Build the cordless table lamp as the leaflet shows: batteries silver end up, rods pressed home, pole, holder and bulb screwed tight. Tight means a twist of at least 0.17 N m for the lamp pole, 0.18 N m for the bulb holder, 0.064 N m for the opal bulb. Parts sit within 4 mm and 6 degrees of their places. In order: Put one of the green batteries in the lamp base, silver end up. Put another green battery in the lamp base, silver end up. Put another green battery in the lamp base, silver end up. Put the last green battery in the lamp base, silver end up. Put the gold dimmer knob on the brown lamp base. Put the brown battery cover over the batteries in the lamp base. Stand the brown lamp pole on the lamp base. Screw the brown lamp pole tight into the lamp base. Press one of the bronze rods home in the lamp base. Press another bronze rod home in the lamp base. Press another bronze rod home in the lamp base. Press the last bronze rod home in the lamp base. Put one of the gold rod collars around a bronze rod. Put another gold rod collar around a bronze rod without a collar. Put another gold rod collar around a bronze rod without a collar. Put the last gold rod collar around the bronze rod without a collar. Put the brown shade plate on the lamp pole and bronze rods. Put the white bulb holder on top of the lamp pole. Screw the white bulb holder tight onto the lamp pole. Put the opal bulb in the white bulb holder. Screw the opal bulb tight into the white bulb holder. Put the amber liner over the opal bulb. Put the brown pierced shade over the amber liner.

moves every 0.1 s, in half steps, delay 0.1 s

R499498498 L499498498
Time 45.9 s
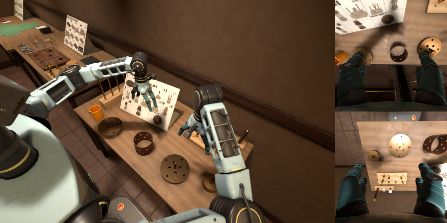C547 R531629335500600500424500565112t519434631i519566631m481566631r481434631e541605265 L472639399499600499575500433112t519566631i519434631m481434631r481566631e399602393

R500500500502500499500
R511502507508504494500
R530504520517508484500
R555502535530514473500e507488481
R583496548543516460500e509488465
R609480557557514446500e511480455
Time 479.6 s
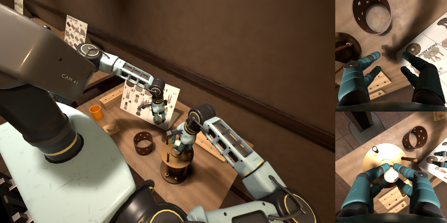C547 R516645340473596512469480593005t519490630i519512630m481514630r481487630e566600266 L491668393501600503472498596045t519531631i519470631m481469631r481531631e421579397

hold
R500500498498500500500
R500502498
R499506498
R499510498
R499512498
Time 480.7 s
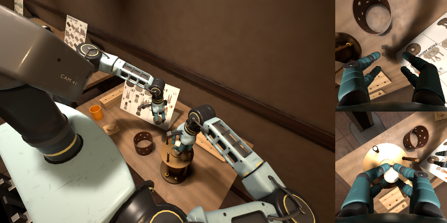C547 R516646340473596511469481593005t519490630i519511630m481514630r481487630e566600266 L491668393501600503472498596045t519531631i519470631m481469631r481531631e422580397

hold
hold
R499496498
R498492500i500496498m500496499r500505498
Rt500501500i500497499m500497500r500504499
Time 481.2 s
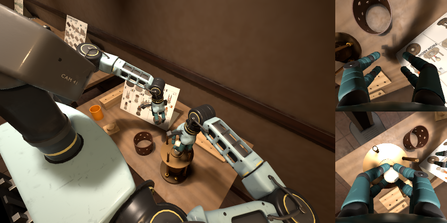C547 R516646340473596511469481593005t519490630i519511630m481514630r481487630e566600266 L491668393501600503472498596045t519531631i519470631m481469631r481531631e421579397

Rm500497499
hold
hold
R499500498500500502500
R500500500499500506500
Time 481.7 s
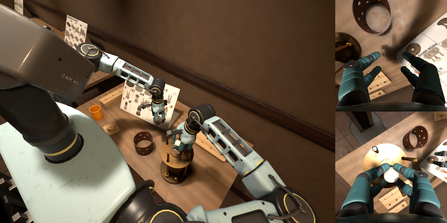C547 R516646340473596511469481593006t519490630i519512630m481514630r481487631e566600266 L491668393501600503472498596045t519531631i519470631m481469631r481531631e421579397

R500504500
R500508500
R499512498
R499512498
R499498498t499502499i500496499m500496499r500506498
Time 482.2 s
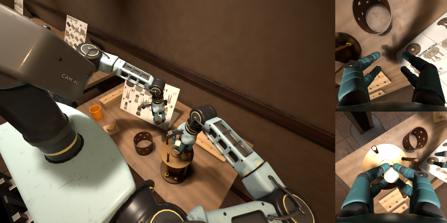C547 R516647341470595510470481593005t519490630i519511630m481514630r481487631e566601266 L491668393501600503472498596045t519531631i519470631m481469631r481531631e421579397

hold
hold
hold
hold
hold
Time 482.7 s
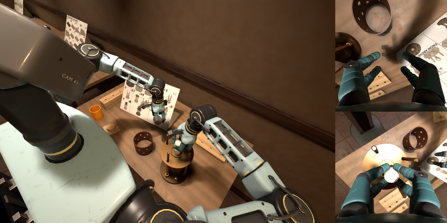C547 R516646341470595510470481593005t519490630i519512630m481515630r481487630e566601266 L491668394501600503472498596045t519531631i519470631m481469631r481531631e422579397

R499496498499500496500
R498492500498500491500
R496492499497500487500
R496492499496500484500
R496494499494500482500
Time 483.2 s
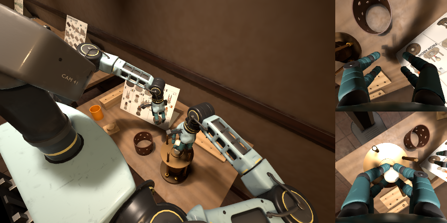C547 R516646341476597508468484594005t519490630i519512630m481515630r481487630e566599269 L491668393501600503472498596045t519531631i519470631m481469631r481531631e421579397

R496496499494500482500
R496498499494500482500
R496496499494500482500
R496496499494500482500
R496496499494500482500
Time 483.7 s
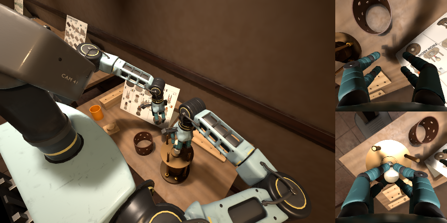C547 R516645341490599504467493594005t519490630i519511630m481515630r481487630e564597275 L491668393501600503472498596045t519531631i519470631m481469631r481531631e421579397

R496498499494500482500
R496498499496500484500
R499498498497500489500
R499498498498500493500
hold
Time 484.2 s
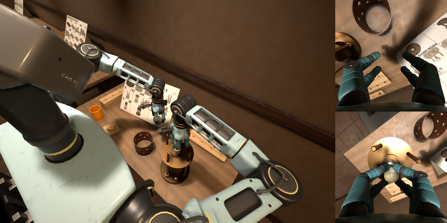C547 R516645341500600500467500594005t519490630i519511630m481515630r481487630e563595280 L491668393501600503472498596045t519531631i519470631m481469631r481531631e421579397

hold
hold
R499498496501500496500
R499498496503500495500
R499498496504500493500
R499498496504500493500
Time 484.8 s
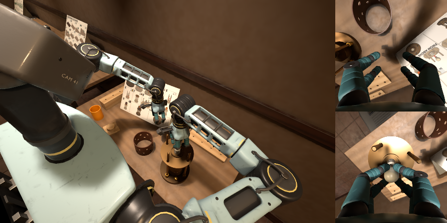C547 R516644341502600501467500594005t519490630i519511630m481515630r481487630e563595280 L491668393501600503472498596045t519531631i519470631m481469631r481531631e421579397

R499498496502500492500
hold
R500498498
hold
hold
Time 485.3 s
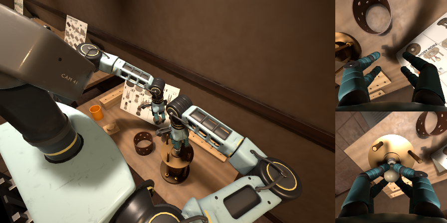C547 R516644340506600502467500594005t519490630i519511630m481515630r481487630e562594281 L491668393501600503472498596045t519531631i519470631m481469631r481531631e421579397

hold
R500502500
R500504500
R498508500
R499512498
R499514498
